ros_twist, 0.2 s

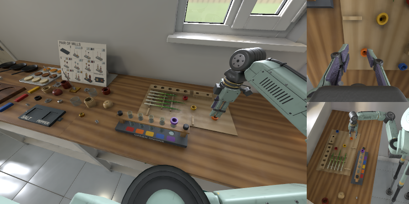R 638 -187 110, -1 1 -100, 100 0 -1, 44. Base. Camera 235 20 500, 68 18 -71, 25 -97 0

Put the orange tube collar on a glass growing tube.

twist: {linear: {x: 0.079, y: -0.116, z: -0.113}, angular: {x: 0.00, y: 0.00, z: 0.00}}
gripper: {position: 0.044}
cmd_vel: {linear: {x: 0.000, y: 0.000}, angular: {z: 0.00}}
